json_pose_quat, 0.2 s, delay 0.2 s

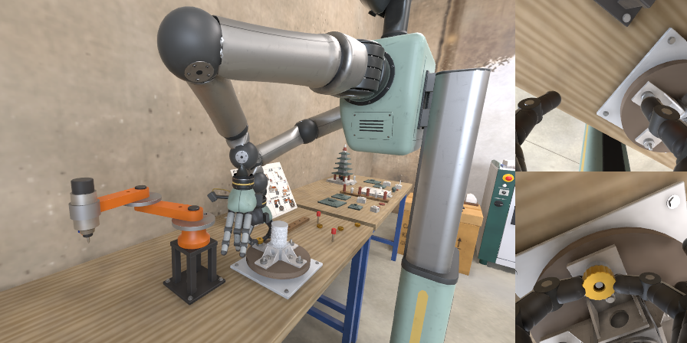R 384 140 65, -4 -10 -99, -30 -95 11, 20, tips 0 -21 128, 23 78 145, 0 16 130, -23 78 145. L 304 331 180, 0 0 -100, 52 -85 0, 74, tips 0 47 145, 23 -101 131, 0 -45 146, -23 -101 131. Base. Camera -130 804 496, 62 -76 -19, -77 -64 4
{"right": {"position": [0.384, 0.140, 0.065], "rotation": [0.053, 0.987, -0.154, -0.011], "gripper": 0.020, "thumb": [0.000, -0.021, 0.128], "index": [0.023, 0.078, 0.145], "middle": [0.000, 0.016, 0.130], "ring": [-0.023, 0.078, 0.145]}, "left": {"position": [0.304, 0.331, 0.180], "rotation": [0.000, -0.963, -0.270, 0.000], "gripper": 0.074, "thumb": [0.000, 0.047, 0.145], "index": [0.023, -0.101, 0.131], "middle": [0.000, -0.045, 0.146], "ring": [-0.023, -0.101, 0.131]}, "base": [0.000, 0.000, 0.000]}

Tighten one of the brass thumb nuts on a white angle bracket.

{"right": {"position": [0.384, 0.139, 0.065], "rotation": [0.053, 0.986, -0.158, -0.011], "gripper": 0.024, "thumb": [0.000, -0.023, 0.128], "middle": [0.000, 0.019, 0.130]}, "left": {"gripper": 0.075, "index": [0.023, -0.104, 0.128], "middle": [0.000, -0.044, 0.146], "ring": [-0.023, -0.103, 0.129]}}
